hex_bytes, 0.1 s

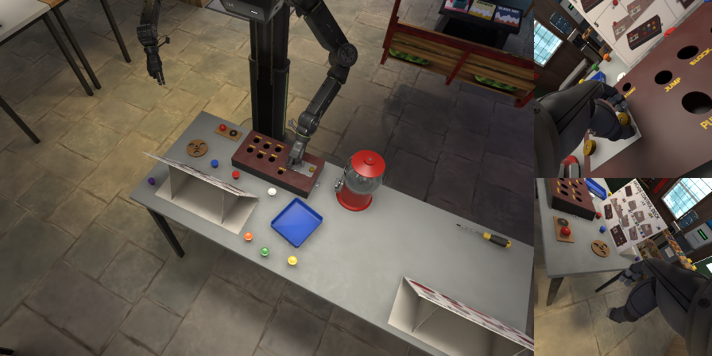R -489 1077 1236, 0 100 0, 21 0 -98, 50, tips 13 8 104, 20 71 106, 5 71 105, -8 34 56, -18 33 50. L 113 1216 860, -2 100 0, 48 1 88, 32, tips 13 -17 104, 20 -61 105, 5 -61 105, -8 -34 55, -18 -32 50. Base. Camera 2090, 0 84 54, 100 0 0

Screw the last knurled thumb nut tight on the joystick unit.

7FD7F98018008008006028008008008008008008008008008008008008008008007FD8057FC80C8017F8B588007F380080080080080180F801800800800800800800800800800
